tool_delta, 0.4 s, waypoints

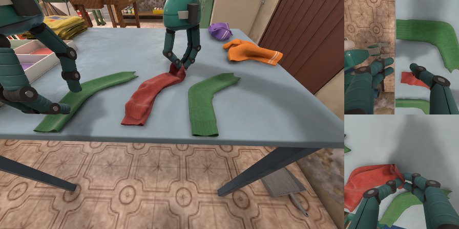R 26 170 345, 3 100 1, 86 -4 50, 0, tips 0 -7 143, 12 10 146, -12 9 145. L -175 128 155, -1 100 0, 4 0 100, 34, tips 0 26 146, 12 -25 147, -12 -25 147. Base. Head 0 49. Camera 215, 0 75 66, 100 0 0

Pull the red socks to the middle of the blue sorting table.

R500482490495500500501t500503499i500497499m500498499 L500500500500500500501t500500500i500500500m500500500 B500500500
